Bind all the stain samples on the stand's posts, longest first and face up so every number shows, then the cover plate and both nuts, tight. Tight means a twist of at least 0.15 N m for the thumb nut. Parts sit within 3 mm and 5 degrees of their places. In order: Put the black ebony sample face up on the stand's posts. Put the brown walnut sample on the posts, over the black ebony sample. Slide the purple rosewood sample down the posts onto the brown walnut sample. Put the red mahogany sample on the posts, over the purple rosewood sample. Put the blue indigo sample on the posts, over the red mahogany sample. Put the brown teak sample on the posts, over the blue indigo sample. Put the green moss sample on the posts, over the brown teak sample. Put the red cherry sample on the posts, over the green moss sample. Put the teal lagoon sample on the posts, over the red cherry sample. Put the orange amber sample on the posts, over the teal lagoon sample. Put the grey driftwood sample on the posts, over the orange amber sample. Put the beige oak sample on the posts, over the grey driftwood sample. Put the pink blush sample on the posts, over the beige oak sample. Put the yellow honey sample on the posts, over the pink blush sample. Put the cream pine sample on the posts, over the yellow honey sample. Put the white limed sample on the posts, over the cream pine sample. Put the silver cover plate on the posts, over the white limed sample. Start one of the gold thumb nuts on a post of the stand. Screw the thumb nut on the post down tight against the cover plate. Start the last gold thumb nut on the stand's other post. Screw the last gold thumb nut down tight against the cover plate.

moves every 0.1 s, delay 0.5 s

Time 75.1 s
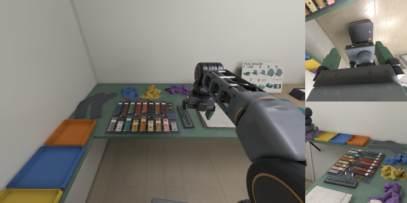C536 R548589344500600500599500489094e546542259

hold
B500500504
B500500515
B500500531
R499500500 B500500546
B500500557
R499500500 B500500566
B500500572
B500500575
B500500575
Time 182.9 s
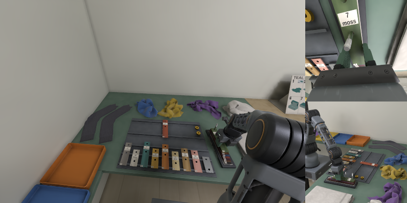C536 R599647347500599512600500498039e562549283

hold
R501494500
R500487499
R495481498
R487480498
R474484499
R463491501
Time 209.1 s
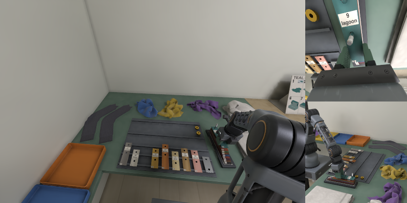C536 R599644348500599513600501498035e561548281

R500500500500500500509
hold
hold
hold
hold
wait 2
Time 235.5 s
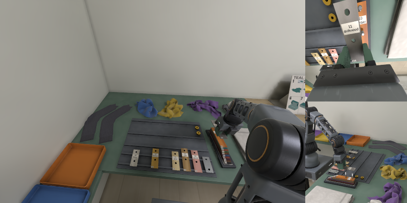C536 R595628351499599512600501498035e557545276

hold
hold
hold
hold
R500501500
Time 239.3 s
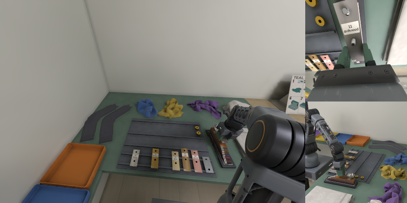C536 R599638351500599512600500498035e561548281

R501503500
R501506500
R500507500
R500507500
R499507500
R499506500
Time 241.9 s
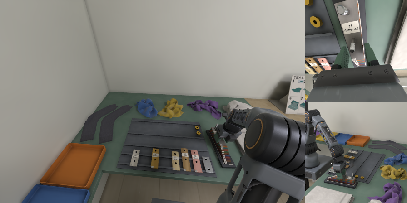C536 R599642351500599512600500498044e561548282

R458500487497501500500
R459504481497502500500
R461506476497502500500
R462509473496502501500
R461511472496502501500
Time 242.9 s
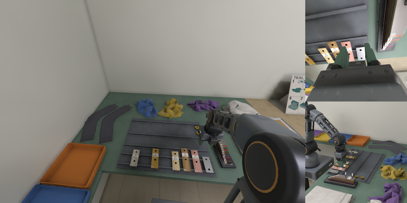C536 R568636340501600507600500495044e549543267

R482516488
R489516494
R495513497
R499508499
hold
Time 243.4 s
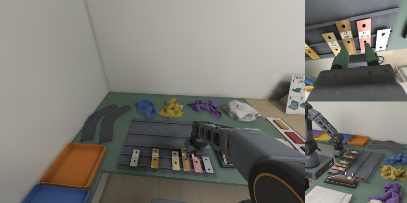C536 R550642327500600501600500492044e546542258

hold
hold
R500503501
R500507501
R501510501
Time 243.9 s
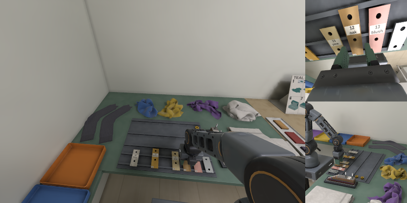C536 R544649323500600500600500492044e545542260

R501510500
R501509499500501500500
R501507500
R500504500
R499503500
hold
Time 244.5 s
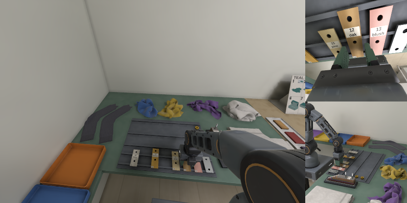C536 R545652323500600500600500492044e545542263

hold
hold
R500500500500500500492
hold
R500500500500500500492
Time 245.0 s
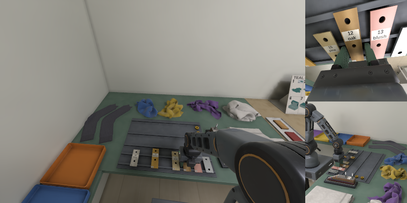C536 R545655323500600500600500491044e545543266

hold
R500500500500500500492
hold
R500500500500500500492
hold
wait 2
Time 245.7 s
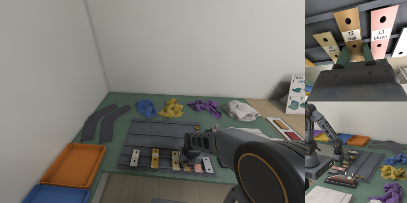C536 R545655323500600500600500491036e545543266

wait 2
R500494500
R500487499
R500480500
R500475501
R500469502500499500500
R501464502
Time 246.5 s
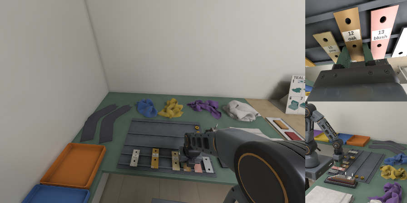C536 R545655323500600500600500491035e545543266

R509461506500499500500
R519463511499499500500
R531475517499498500500
R539490522
R543498524500498499500
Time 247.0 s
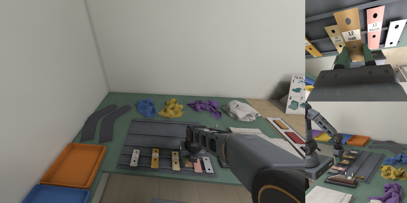C536 R545642324500600500600500492035e545542256

R545500524
R545500525501499499500
R544500527501499500500
R543501526500498500500
R541502524500498499500
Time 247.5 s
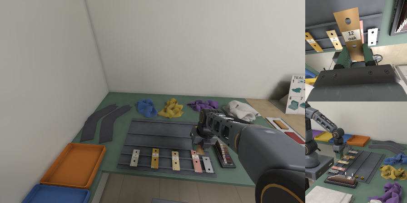C536 R558629331499600500600501494035e545542255

R539503522
R536504520
R531505517
R524506513
R515506509
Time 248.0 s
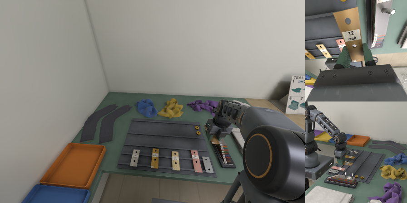C536 R581628345499600500600501497035e552544271

R508506505
R504505502
R502504500
R501503500
hold
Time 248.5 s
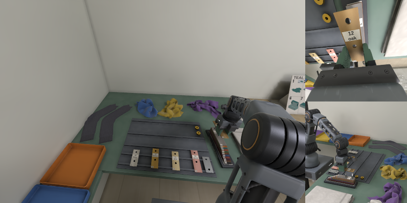C536 R597630353500600500600500498035e560548283

hold
hold
R500501500
R500502500
R500503500
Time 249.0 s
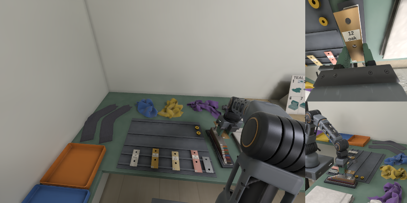C536 R599632354500600500600500498035e562550285

R500504500
R500505500
R501507500
R501507501
R500505500
R500505500
R500506500
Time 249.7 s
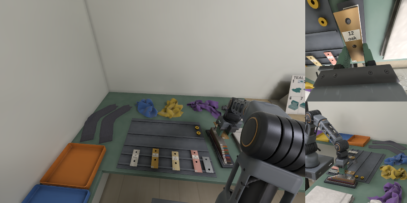C536 R599633354500600500600500498035e562550286

R500505500
R500503500
hold
hold
hold
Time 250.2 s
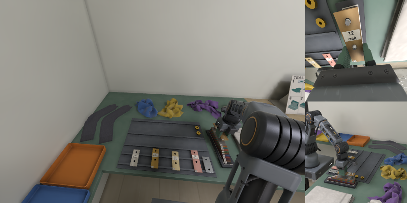C536 R599636354500600500600500498035e562550287

R500502500
R500503500
hold
R501502499
hold
R502503500
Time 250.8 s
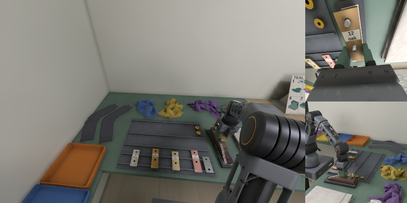C536 R599638354500600500600500498035e563551287

hold
R501500501500500500500
R500500501
hold
hold
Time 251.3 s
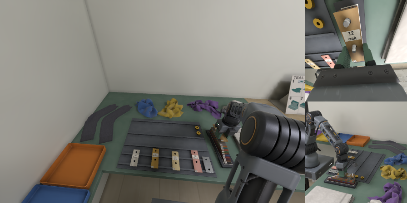C536 R599639354500600500600500498035e563551287

R500500500
hold
hold
hold
R500501500
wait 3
R500501500
R500503500
R500506500
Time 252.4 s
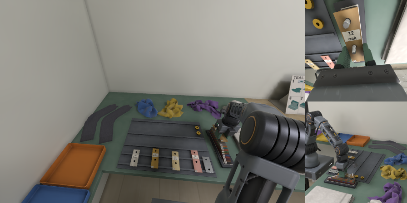C536 R599639354500600500600500498035e563551288

R500508500
R500507499
R500505499
R500503500
hold
hold
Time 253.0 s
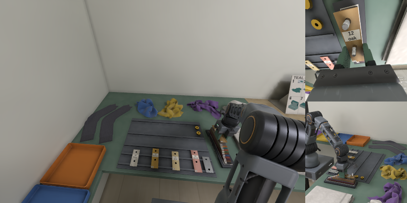C536 R599641354500600500600500498035e563551288

hold
R500500500500500500514
R500500500500500500509
hold
hold
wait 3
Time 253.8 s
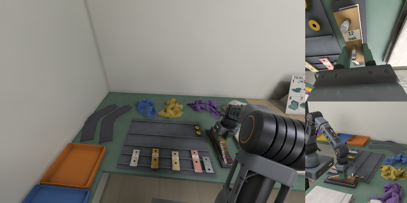C536 R599643354500600500600500498035e564552289

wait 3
R500494500
R500487500
R501479499
R500475498
R491474492
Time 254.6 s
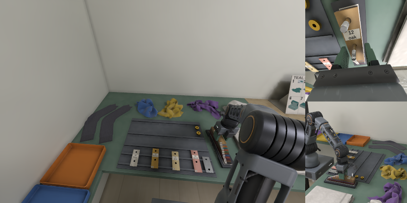C536 R599643354500600500600500498044e564552289

R480477484500501500500
R469486475
R461496470500502500500
R459506468
R459512468499502500500
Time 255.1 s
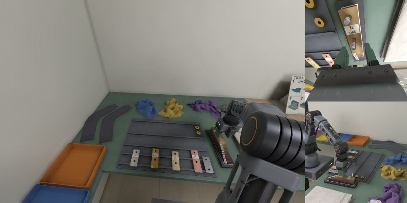C536 R599635354500600500600500498044e562550286

R461517468499502500500
R461520469500502501500
R464521471500502501500
R468520475
R474521481499501500500
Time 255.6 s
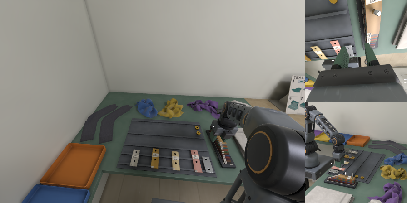C536 R583630341500600501600500496044e552544270

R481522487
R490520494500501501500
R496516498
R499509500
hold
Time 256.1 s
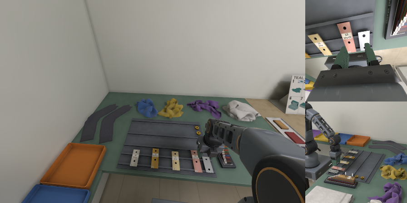C536 R563640325500600501600500492044e546542257

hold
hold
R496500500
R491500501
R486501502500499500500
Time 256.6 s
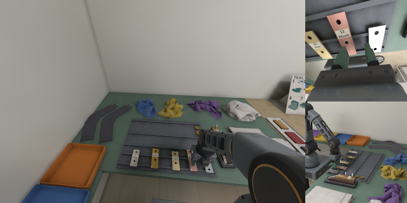C536 R558649322500600500600500491044e546542260

R482501502
R479501502500499500500
R479500502500499500500
R483500502500499500500
R488499501
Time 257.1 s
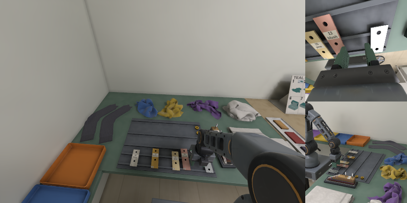C536 R556649322500600500600500491044e546542260

R494499501
R498500500
hold
hold
R500503500
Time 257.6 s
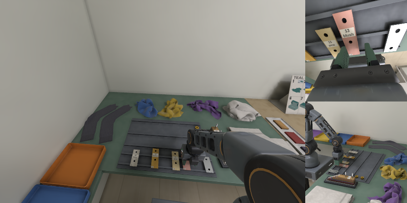C536 R546649323500600500600500493044e546542261

R500506499
R500509499
R499509499
R499508499
R499507500
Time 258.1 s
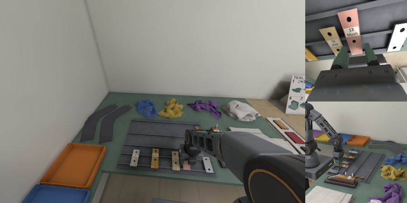C536 R545649323500600500600500493044e545542261

R499505500
hold
hold
R500500500500500501492
hold
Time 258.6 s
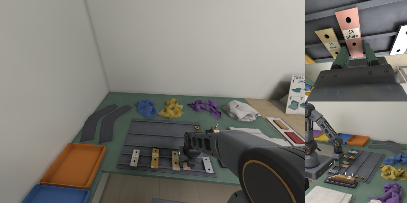C536 R544654323500600500600500493044e545542265

R500500500500500500492
hold
hold
R501500501500501500492
hold
